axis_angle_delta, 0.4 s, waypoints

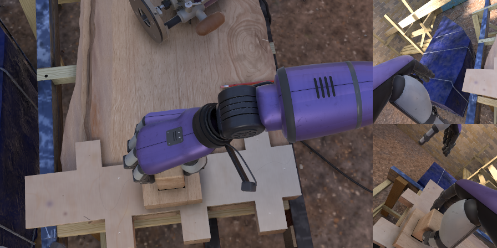R 694 -388 267, 3 -1 -100, 72 70 1, 64, tips 27 37 217, 37 127 219, 7 128 220, -22 122 213, -49 125 191. L 847 -2 329, 0 0 -100, -100 0 0, 168, tips 26 18 216, 37 -182 218, 7 -183 219, -22 -184 213, -49 -181 180. Camera 436 -169 1505, 23 -26 -94, -79 -62 -2

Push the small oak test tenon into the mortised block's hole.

right position: 0.1 -0.2 -0.4; rotation: 0.33 0.94 0.12 0.4; gripper: 4.9; thumb: 0.2 2.2 -0.5; index: -0.1 -1.3 -0.3; middle: 0.0 -0.9 -0.2; ring: 0.0 0.0 0.0; little: 0.0 0.1 0.0
left position: 0.0 0.0 0.0; rotation: 0.33 -0.93 0.14 0.1
